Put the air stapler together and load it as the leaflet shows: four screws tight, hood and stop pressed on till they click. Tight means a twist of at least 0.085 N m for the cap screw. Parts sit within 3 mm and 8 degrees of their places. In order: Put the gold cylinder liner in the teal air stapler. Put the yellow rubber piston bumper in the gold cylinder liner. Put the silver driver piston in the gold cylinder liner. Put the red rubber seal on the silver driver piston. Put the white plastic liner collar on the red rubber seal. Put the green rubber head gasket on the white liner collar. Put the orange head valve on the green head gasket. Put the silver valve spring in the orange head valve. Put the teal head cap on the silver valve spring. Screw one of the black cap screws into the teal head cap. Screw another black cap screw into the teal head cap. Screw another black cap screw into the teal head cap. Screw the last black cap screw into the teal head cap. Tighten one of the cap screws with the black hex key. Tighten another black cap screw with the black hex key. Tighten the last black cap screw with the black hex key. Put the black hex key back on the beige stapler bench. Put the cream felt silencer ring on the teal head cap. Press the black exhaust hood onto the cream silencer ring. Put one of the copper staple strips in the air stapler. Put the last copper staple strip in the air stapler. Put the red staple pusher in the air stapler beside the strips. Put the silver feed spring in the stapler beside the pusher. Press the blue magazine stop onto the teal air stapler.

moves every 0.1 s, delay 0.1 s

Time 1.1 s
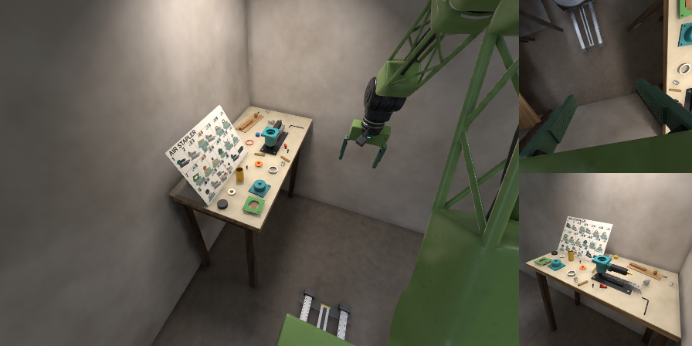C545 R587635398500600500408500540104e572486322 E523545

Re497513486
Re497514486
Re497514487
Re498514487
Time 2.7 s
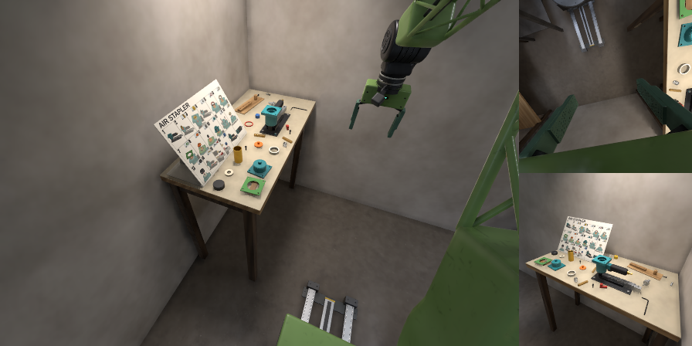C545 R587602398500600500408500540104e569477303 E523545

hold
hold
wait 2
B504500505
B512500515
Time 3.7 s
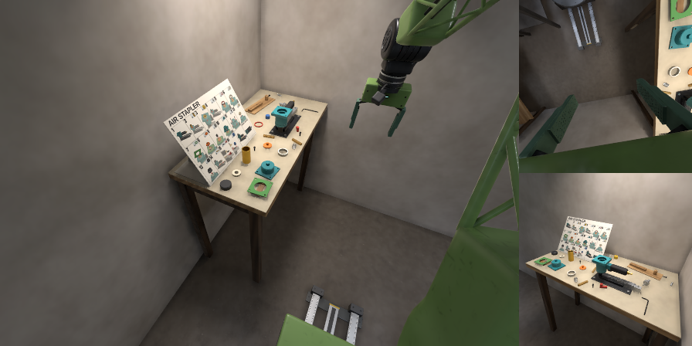C545 R587602398500600500408500540104e569477303 E523545

B554494565
B560492571
B563487576
B565483579
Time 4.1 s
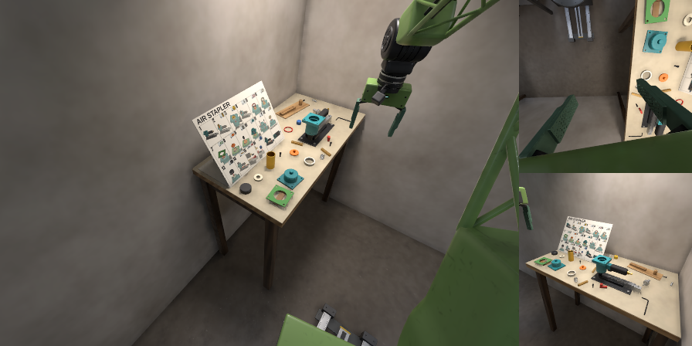C545 R587602398500600500408500540104e569477302 E523545

B565480580
B563475579
B559472577
B554472573
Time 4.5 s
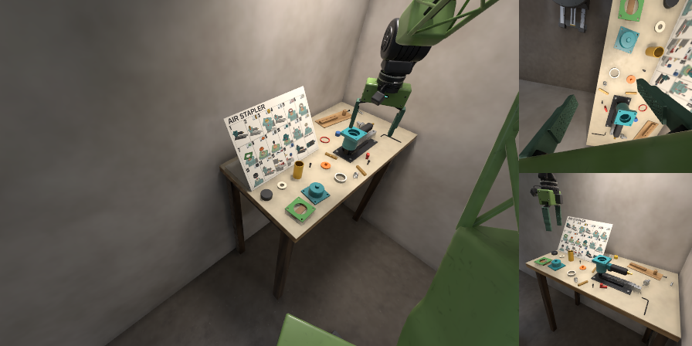C545 R587602398500600500408500540104e569477303 E523545

B547472567
B539473559
B532475550
B525479540
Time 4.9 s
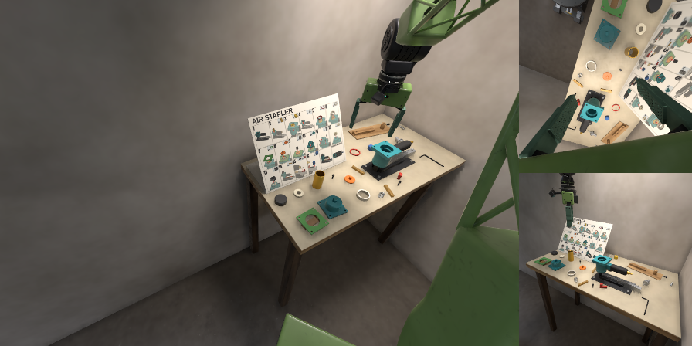C545 R587602398500600500408500540104e568477303 E523545

B518484530
B510490518
hold
hold
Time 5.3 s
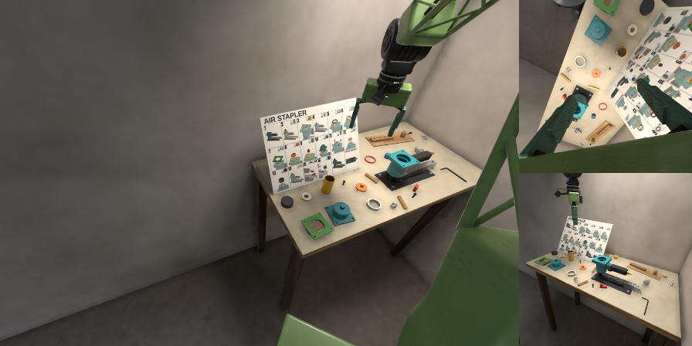C545 R587602398500600500408500540104e569477302 E523545

hold
hold
hold
R499501500
R497507500
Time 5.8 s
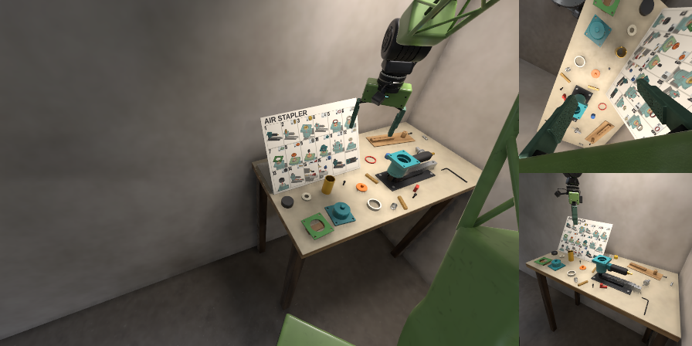C545 R587602398500600500408500540104e569477302 E523545

R494515500500499500460
R489529500500498500460
R484541500500498500460
R480549500500498500466
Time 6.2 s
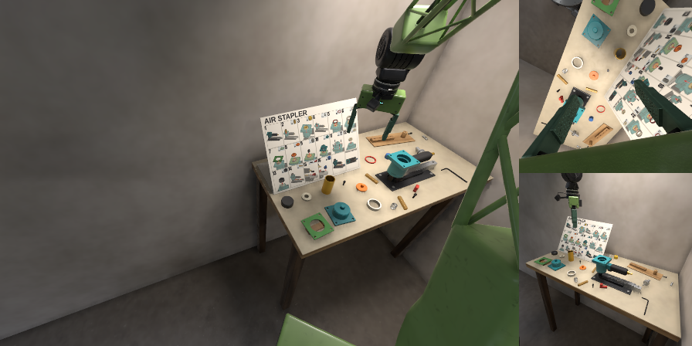C545 R585609398500600500408500539089e568478306 E523545

R478552499500498500500
R478553499500498500500
R478553500500498500500
R479551500500498500500
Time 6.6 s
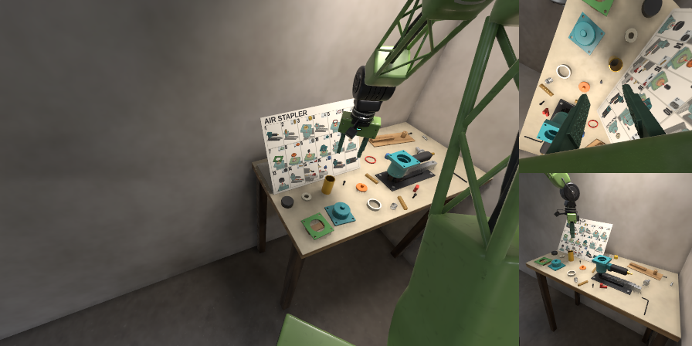C545 R576631398500600500407500536055e566484319 E523545

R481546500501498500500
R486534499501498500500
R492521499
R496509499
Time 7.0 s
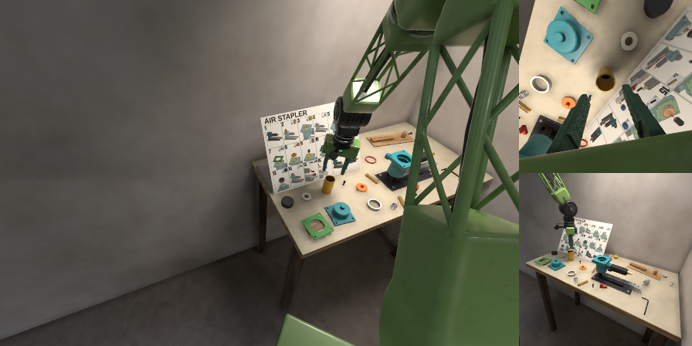C545 R568650398501600500406501533055e563492332 E523545

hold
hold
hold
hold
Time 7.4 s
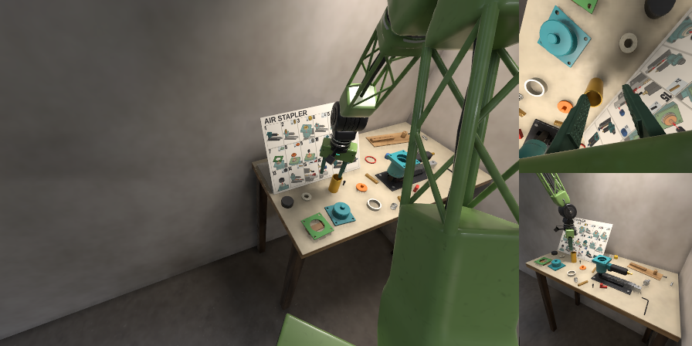C545 R567652398500600500406500533055e562493333 E523545

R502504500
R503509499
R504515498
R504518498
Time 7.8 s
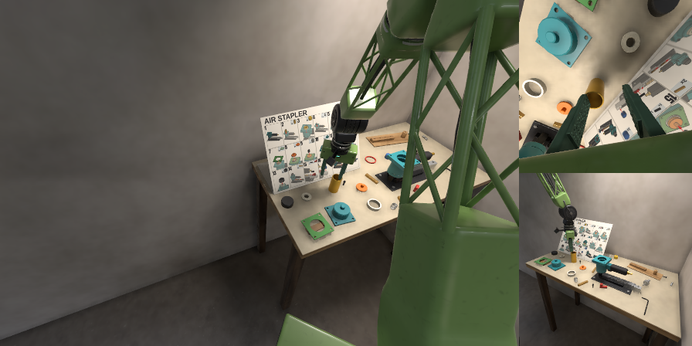C545 R568655398500600500406500533055e563494335 E523545

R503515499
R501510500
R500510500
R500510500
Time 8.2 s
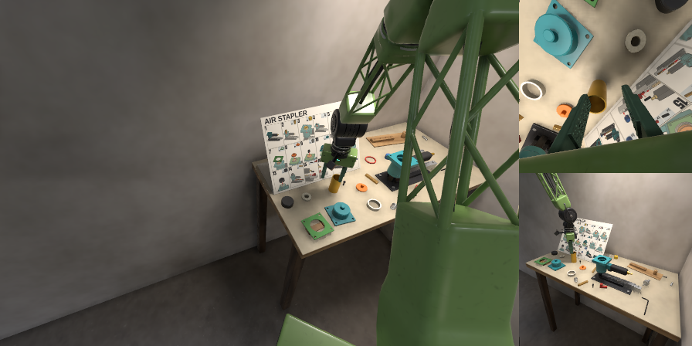C545 R569658398502600500406502533053e563496338 E523545

R500510500500499502500
hold
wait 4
R499506501
R498502501
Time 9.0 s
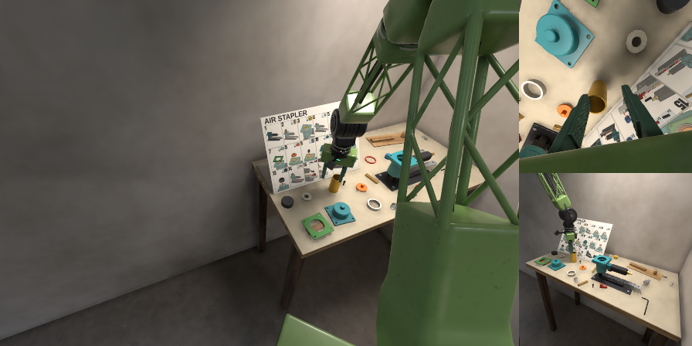C545 R569658397502600499406502533053e563496338 E523545

R496495502
R496487502
R496485502
R497489501
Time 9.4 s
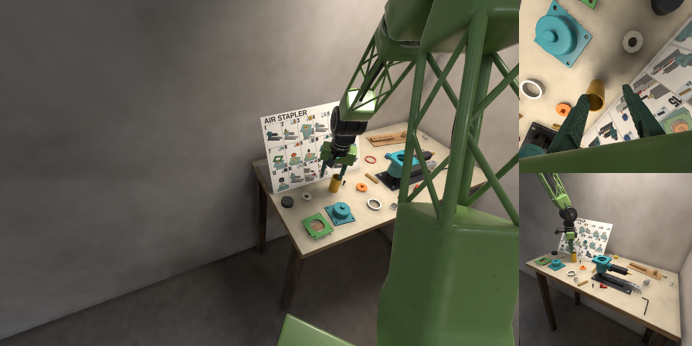C545 R568655398501600500405501533055e563495335 E523545

R498495501
hold
hold
hold
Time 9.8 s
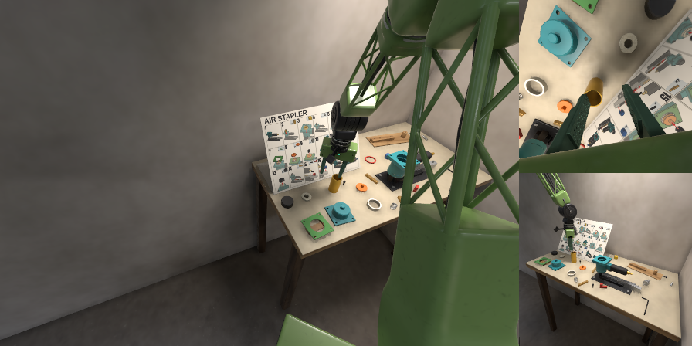C545 R567652398500600500405500532055e562493333 E523545

hold
R508499501
R516498502
R519498502
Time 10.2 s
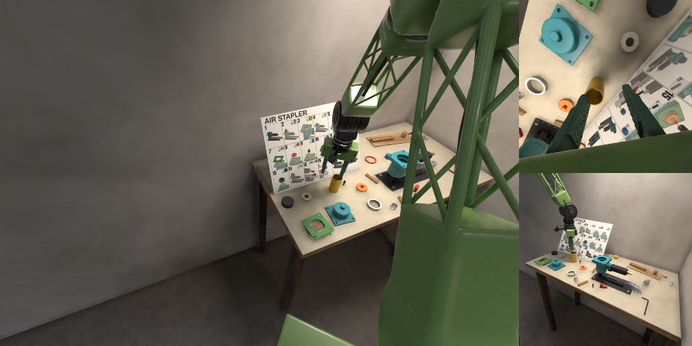C545 R570652398500600500405500532055e564493333 E523545

R517498501
R511499501
hold
hold
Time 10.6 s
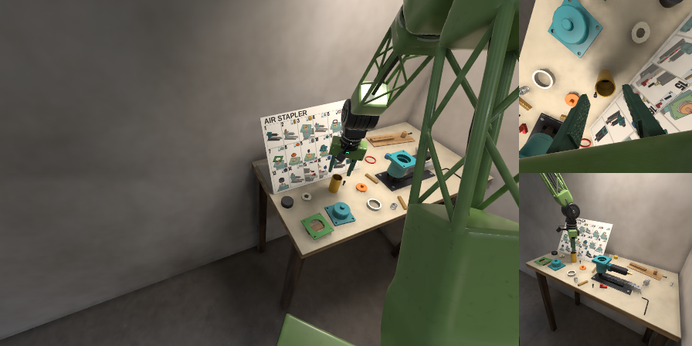C545 R575651399500600500405500532055e567493333 E523545

hold
hold
R500505500
R500511500
R500518500
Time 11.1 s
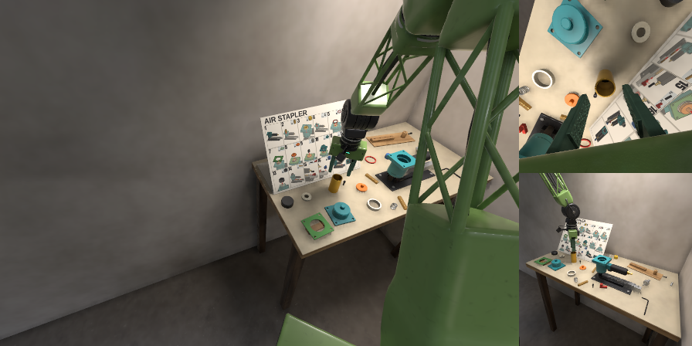C545 R575652399500600500405500532055e567493334 E523545

R500521499
R500517500
R500509500
R500503500
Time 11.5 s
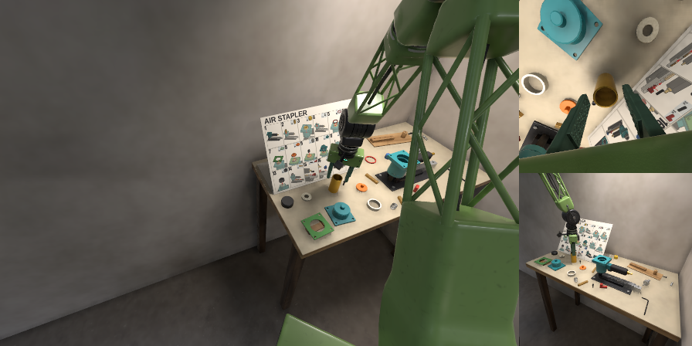C545 R575660399500600500405500532055e568497339 E523545

hold
hold
hold
R500500500500500500460
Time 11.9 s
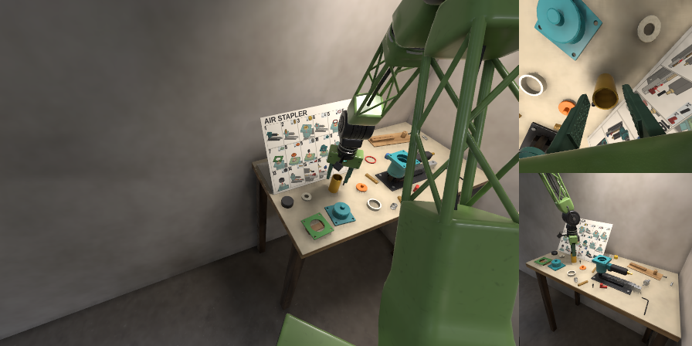C545 R575660399500600500405500532055e568498340 E523545

R500500500500500500460
R500500500500500500460
R500500500500500500460
R500500500500500500490
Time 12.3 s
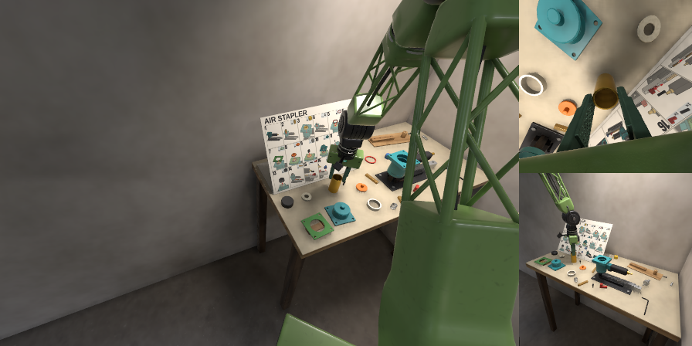C545 R575660399500600500405500532038e568498340 E523545

R500500500500500500490
R500500500500500500490
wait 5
R500495500
R502490500
R509481502
R519474504
